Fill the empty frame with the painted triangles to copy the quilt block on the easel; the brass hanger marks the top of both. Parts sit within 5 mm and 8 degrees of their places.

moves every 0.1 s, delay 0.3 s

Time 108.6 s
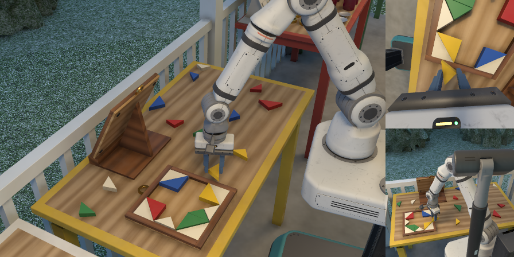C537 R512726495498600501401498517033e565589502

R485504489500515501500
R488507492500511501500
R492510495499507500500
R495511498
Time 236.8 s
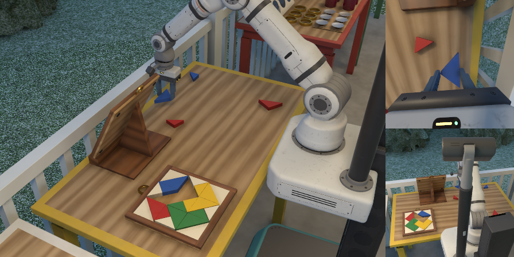C537 R477726600498600502413497550048e537604560

R519498463500518500500
R516498464499518500500
R513500465499518500500
R512501465500518499500
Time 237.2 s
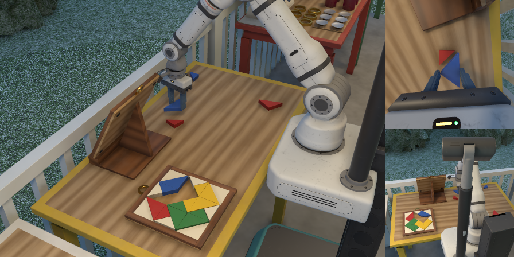C537 R487726584499600502429497570048e542595551

R511501466500518499500
R510500467499518500500
R509500468499518500500
R508499468500518500500
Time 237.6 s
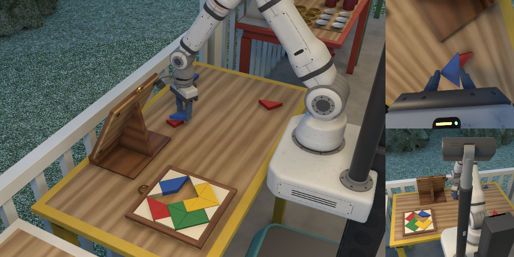C537 R492726571500600502448498585048e544592546

R506500468500518500500
R504500470500517500500
R503499472499517500500
R502499472499518500500
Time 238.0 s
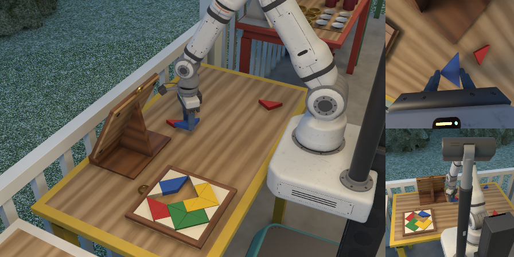C537 R497726555500600503476498597048e546588536

R502499472500518500500
R502499471500518500500
R501499472499518500500
R501499473499518500500
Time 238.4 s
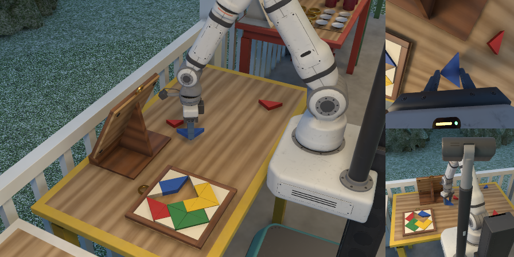C537 R498726542501600502503498600048e546587530

R500500472500518500500
R499500471500518500500
R499501472500518500500
R499501473499518500500
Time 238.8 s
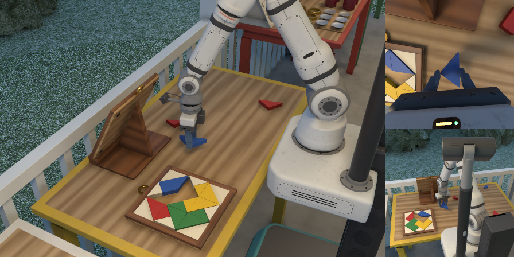C537 R499725530501600502530498595048e547586524

R498500473499518500500
R497499473500518500500
R497499474500518500500
R498499475500518500500
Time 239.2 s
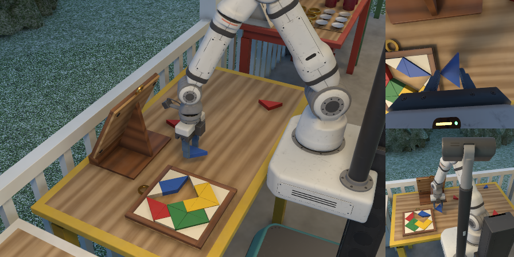C537 R498726518502600501554498584048e546587518

R498500475499518500500
R497500474499518500500
R496500474500518500500
R495500475500518500500
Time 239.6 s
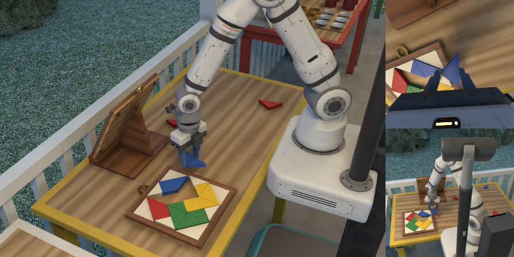C537 R497725508502600501573497569048e546587513

R495500477500517501500
R496502481500515500500
R498507486500511500500
R500512491499507500500
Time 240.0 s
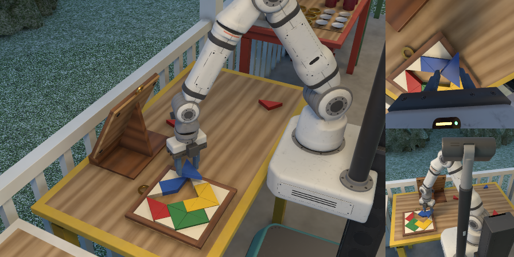C537 R496726497502600501589498546048e545588507

R501512495499504500500
R501509498
R501505500
hold
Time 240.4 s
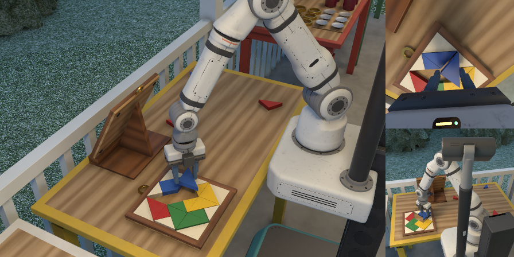C537 R495729490502600500596498529048e541591503

hold
hold
hold
R500500500
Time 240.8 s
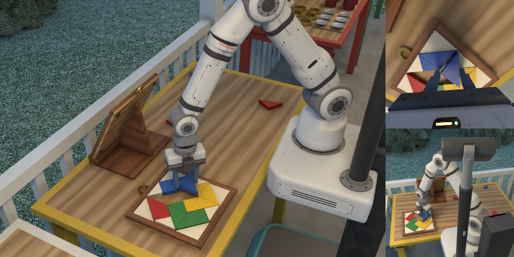C537 R495731489502600500596498529048e540592503

R499502499500499500500
R499503499
hold
hold
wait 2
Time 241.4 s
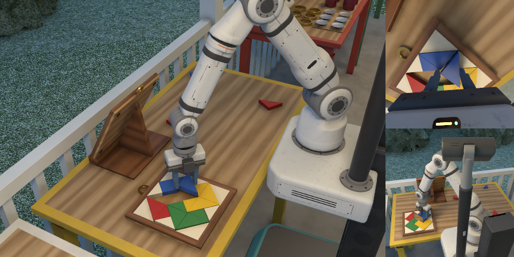C537 R495732489502600500595498530048e540593503

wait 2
R499500500
R498501500
hold
R499502500
R500503500
R500503499
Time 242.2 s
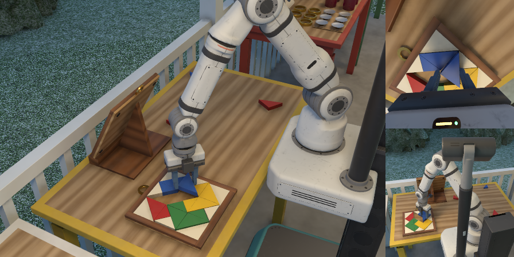C537 R494732489503600500595498530048e539593502

R500503499
R500503500
R500503501
R500502501
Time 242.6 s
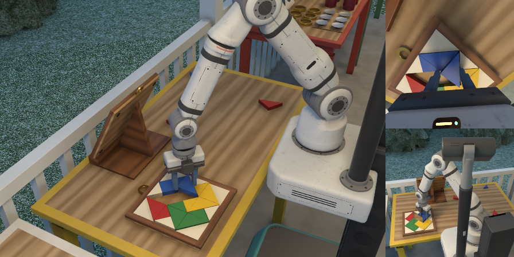C537 R494734489502600500596498530048e538594502

R500501501
R500501501
R500501502
hold
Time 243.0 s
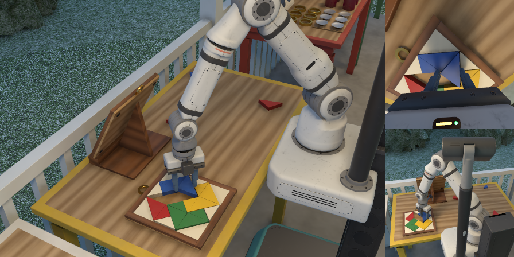C537 R494735489503600500595498530048e538594502

hold
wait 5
R500499501501501501500
R501498501
hold
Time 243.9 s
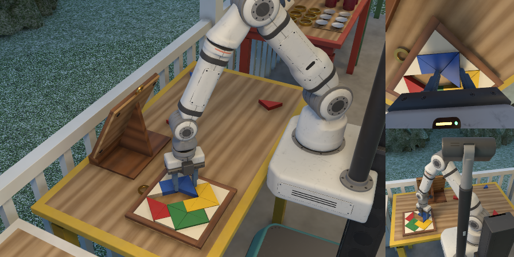C537 R494735490503600500595498530048e537594502

hold
hold
hold
hold
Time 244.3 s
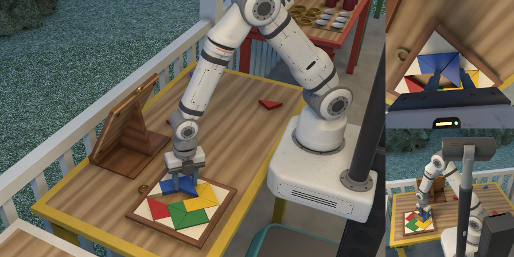C537 R495735490502600500596498529048e538594502

R500500500500500500516
hold
hold
hold
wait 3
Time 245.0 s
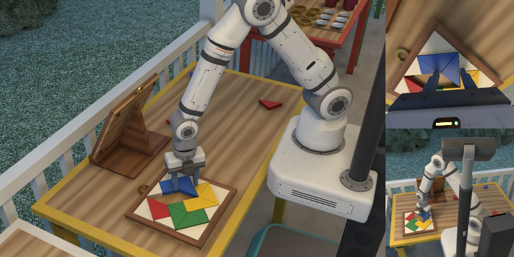C537 R495735490502600500596498529056e538594502

hold
R500497500
R499494500
R500490500
R501487500
R501491500
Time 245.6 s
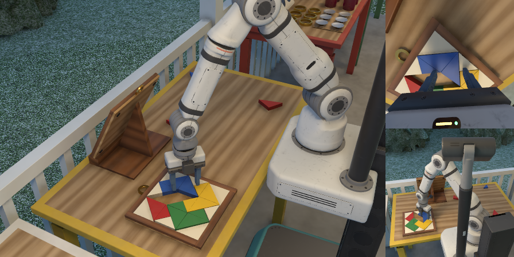C537 R494733490502600500596498529064e539593502

R500497500
hold
hold
R500496501
